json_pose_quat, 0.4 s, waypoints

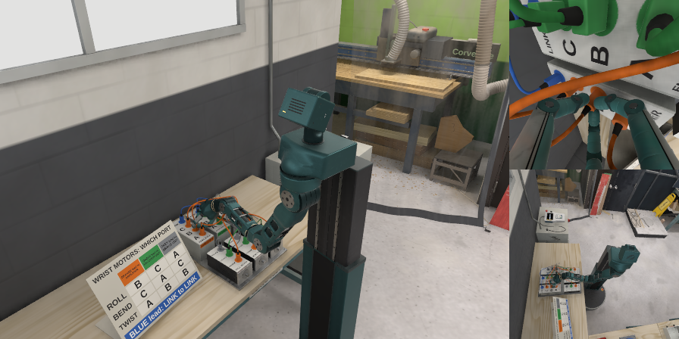R 153 -598 139, 43 -43 -79, 33 89 -31, 12, tips 0 -17 152, 8 4 148, -15 9 152. Base. Camera 852 757 1252, -54 -69 -48, -78 62 -2
{"arm": {"position": [0.153, -0.598, 0.139], "rotation": [0.253, 0.121, 0.939, -0.199], "gripper": 0.012, "thumb": [0.000, -0.017, 0.152], "index": [0.008, 0.004, 0.148], "middle": [-0.015, 0.009, 0.152]}, "base": [0.000, 0.000, 0.000]}

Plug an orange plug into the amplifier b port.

{"arm": {"position": [0.153, -0.599, 0.143], "rotation": [0.256, 0.121, 0.938, -0.202], "gripper": 0.000, "thumb": [-0.001, -0.001, 0.144], "index": [-0.002, 0.000, 0.142], "middle": [0.004, -0.005, 0.140]}, "base": [0.000, 0.000, 0.001]}
